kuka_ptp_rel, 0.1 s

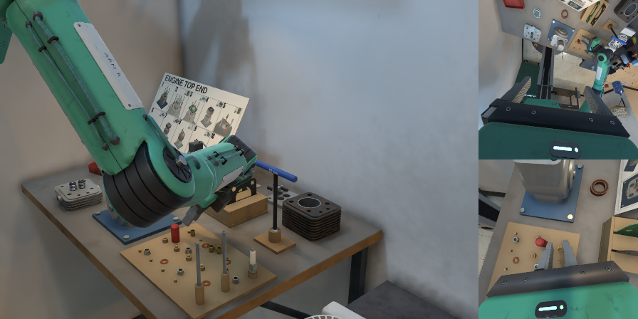R joints -1 40 -23 93 72 -71 94, 412 -271 49, -6 57 -82, 99 11 0, 21. L joints 112 -3 -119 50 -27 103 -135, 604 -61 558, -55 -7 -83, -1 -100 9, 110. Torso joints 820. Base. Camera -347 -987 610, 74 56 -38, 60 -80 -1

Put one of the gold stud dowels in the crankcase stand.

R: PTP_REL {A1 0.21, A2 -0.33, A3 -0.14, A4 -0.94, A5 -0.02, A6 0.20, A7 -0.66}
